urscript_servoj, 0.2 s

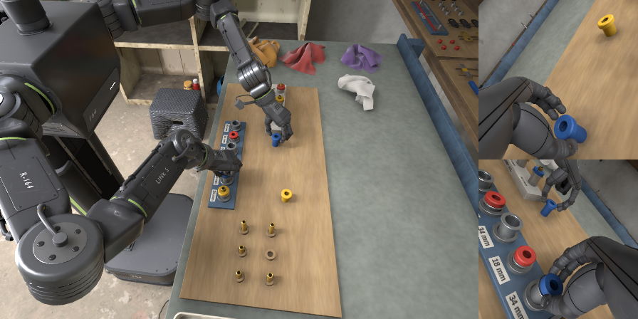R joints 85 48 -107 128 36 -54 71, 451 -80 927, 4 6 -100, 88 48 6, 23, tips 13 22 104, 20 57 105, 5 57 105, -9 36 47, -18 35 42. L joints 93 35 -115 95 56 -36 53, 587 85 916, 5 -3 -100, -87 49 -5, 33, tips 13 -17 104, 20 -62 106, 5 -62 105, -8 -34 56, -17 -33 50. Torso joints 743. Base. Camera 554 -509 1539, -9 61 -79, 99 12 -2
servoj([1.4919, 0.8400, -1.8717, 2.2270, 0.6247, -0.9496, 1.2389]) # right
rq_move(183) # right
set_thumb([0.013, 0.022, 0.104]) # right
set_index([0.020, 0.057, 0.105]) # right
set_middle([0.005, 0.057, 0.105]) # right
set_ring([-0.009, 0.036, 0.047]) # right
set_little([-0.018, 0.035, 0.042]) # right
servoj([1.6173, 0.6089, -2.0020, 1.6613, 0.9711, -0.6248, 0.9332]) # left
rq_move(150) # left
set_thumb([0.013, -0.017, 0.104]) # left
set_index([0.020, -0.062, 0.106]) # left
set_middle([0.005, -0.062, 0.105]) # left
set_ring([-0.008, -0.034, 0.056]) # left
set_little([-0.017, -0.033, 0.050]) # left
set_torso([0.743])
set_base([0.000, 0.000, 0.0000])

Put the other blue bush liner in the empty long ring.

servoj([1.5031, 0.8292, -1.8733, 2.2185, 0.6561, -0.9569, 1.2267]) # right
rq_move(228) # right
set_thumb([0.014, 0.028, 0.103]) # right
set_index([0.019, 0.053, 0.105]) # right
set_middle([0.005, 0.055, 0.104]) # right
set_ring([-0.009, 0.036, 0.046]) # right
servoj([1.6161, 0.6090, -2.0029, 1.6580, 0.9725, -0.6220, 0.9303]) # left
rq_move(170) # left
set_thumb([0.013, -0.022, 0.104]) # left
set_index([0.020, -0.056, 0.106]) # left
set_middle([0.005, -0.057, 0.105]) # left
